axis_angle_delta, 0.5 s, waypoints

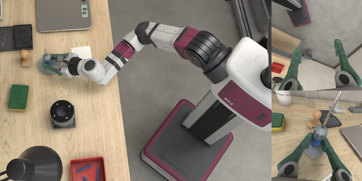R 319 -668 45, 24 -85 -47, -96 -27 0, 23. L 271 287 262, 0 0 -100, 0 100 0, 100. Camera 675 -156 1354, -34 -13 -93, -60 79 11

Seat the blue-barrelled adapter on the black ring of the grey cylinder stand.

right position: 0.0 0.0 1.8; rotation: -0.52 0.19 0.84 0.6; gripper: 0.0
left position: 0.0 0.0 0.0
